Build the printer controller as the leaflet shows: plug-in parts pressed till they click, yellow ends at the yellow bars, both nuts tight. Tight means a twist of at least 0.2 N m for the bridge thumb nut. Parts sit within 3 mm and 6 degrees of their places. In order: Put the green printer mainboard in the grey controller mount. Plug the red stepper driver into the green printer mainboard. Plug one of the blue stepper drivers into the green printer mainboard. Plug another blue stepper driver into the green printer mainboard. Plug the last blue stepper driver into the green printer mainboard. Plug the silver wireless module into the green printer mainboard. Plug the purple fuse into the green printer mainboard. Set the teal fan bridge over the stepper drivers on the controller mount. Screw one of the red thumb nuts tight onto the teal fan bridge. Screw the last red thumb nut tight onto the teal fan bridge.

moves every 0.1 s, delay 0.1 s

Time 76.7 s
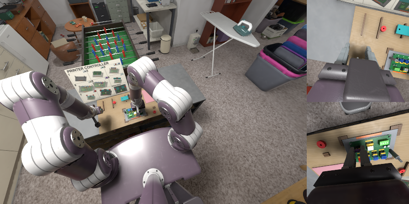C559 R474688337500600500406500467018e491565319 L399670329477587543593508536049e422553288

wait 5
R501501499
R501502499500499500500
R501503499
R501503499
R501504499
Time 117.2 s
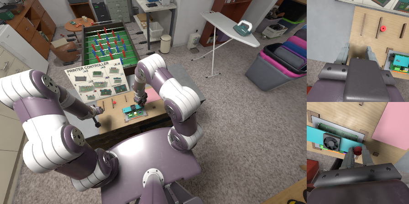C559 R479682349500600500566500576026e500564321 L399670329476587543593508535051e422552288

hold
hold
hold
R500500500500497500500
R500500500500477500500
R501499499500456500500
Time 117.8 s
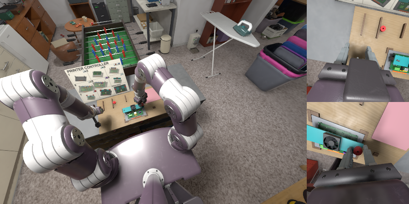C559 R479682349500600500564500577034e500564321 L399670329476587543593508535051e422552289

R501499499500446500500
R501499499501445499500
R501499499501445499500
R501499499500444500500
R501499499500444500500
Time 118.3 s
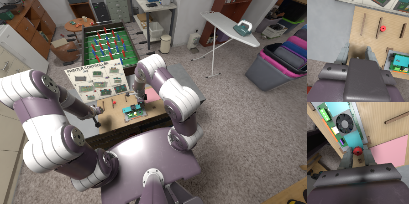C559 R479682349500600500465500594034e500564321 L399670329476587543593508535051e422552288

R501499499500445500500
R501499499501445500500
R501499500501445499500
R500500500501444499500
R500500499500445500500
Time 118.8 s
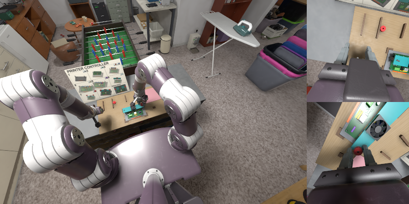C559 R479682349500600500401500517034e500564321 L399670329476587543593508535051e422552288

R501499499500445500500
R501499499501445499500
R501499499501445499500
R501499499500445499500
R501499500500445499500
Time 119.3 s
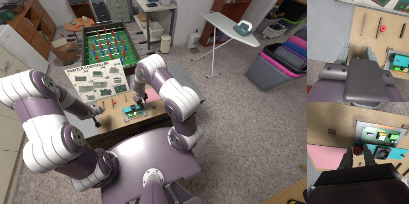C559 R479682349500600500436500423034e500564321 L399670329476587543593508535051e422552288

R501499500501445500500
R501499499501444500500
R501499499500445499500
R501500499500444499500
R501500499501445500500
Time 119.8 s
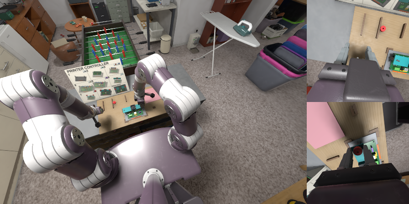C559 R479682349500600500524500403034e500564321 L399670329476587543593508535051e422552288

R501499499501445500500
R501499499501445500500
R500499499500445500500
R500499500500448500500
R501499500501467500500
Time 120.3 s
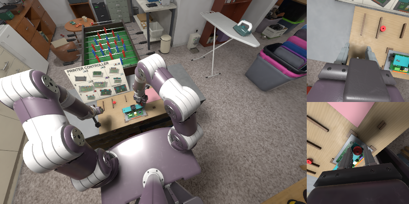C559 R479682349500600500596500472034e500564321 L399670329476587543593508535051e422552288

R501499499501489500500
hold
hold
hold
R501500500500500500466
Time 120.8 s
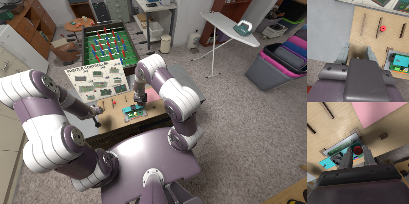C559 R479682349500600500600500501034e500564321 L399670329476587543593508535051e422552288

hold
R501499499
hold
R501499499500513500500
R501499499500535500500
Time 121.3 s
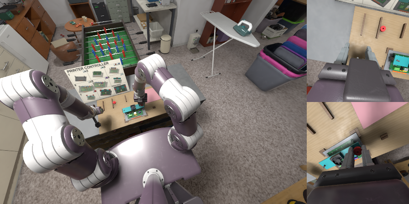C559 R479682349500600500600500498026e500564321 L399670329476587543593508535051e422552288

R501499499499550501500
R501499499499554501500
R501499499500555501500
R501499499500555501500
R500499499499555501500
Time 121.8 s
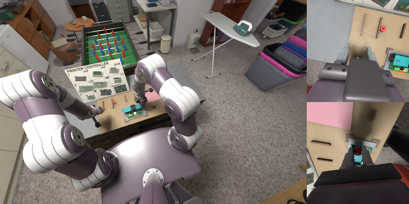C559 R479682349500600500549500413026e500564321 L399670329476587543593508535051e422552288

R500499499499556501500
R501499499500556501500
R501499499500555501500
R501499499499555501500
R501499499499556501500
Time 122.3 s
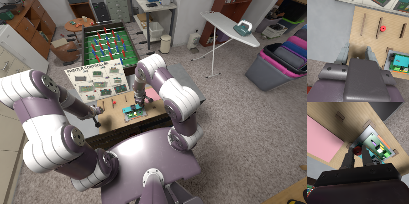C559 R479682349500600500449500414026e500564321 L399670329476587543593508535051e422552288

R501499499499555501500
R500499499499555501500
R500499499499556501500
R501499499499556501500
R501499499499555501500
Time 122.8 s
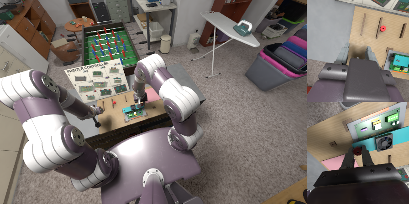C559 R479682349501600500400501501026e500564321 L399670329476587543593508535051e422552288

R501499499500555501500
R501499499500555501500
R501499499500556501500
R500499499500555501500
R500499499500555501500
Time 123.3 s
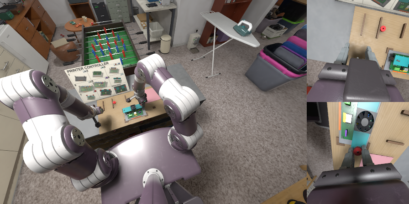C559 R479682349501600500451501587026e499564321 L399670329476587543593508535051e422552288

R501499499500555501500
R501499499500556501500
R501499499500556501500
R501499499500555501500
R501499499500543500500
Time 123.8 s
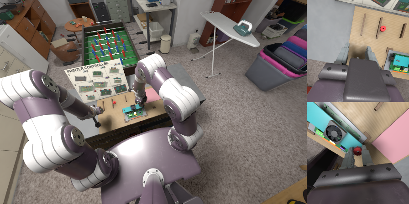C559 R479682349500600500542500591026e500564322 L399670329476587543593508535051e422552288

R501499499500521500500
hold
hold
R501499499500499500515
R501499499500499500509
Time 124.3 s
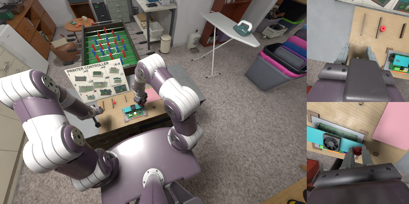C559 R479682349500600500566500575026e500564321 L399670329476587543593508535051e422552288

hold
hold
R500499500500497500500
R500499499501479500500
R501499499501459500500
